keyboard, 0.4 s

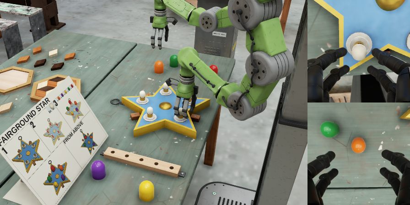R 34 766 1661, 0 100 0, -34 0 -94, 82, tips 18 -49 147, 18 49 147, -18 49 147, -18 -49 147. L 134 856 1173, 1 100 -1, 47 0 88, 43, tips 19 30 147, 18 -29 147, -18 -25 147, -18 25 147. Base. Camera 941, 0 57 82, 100 0 0

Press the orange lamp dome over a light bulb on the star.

L> r3 x2 thumb 1 -1 0
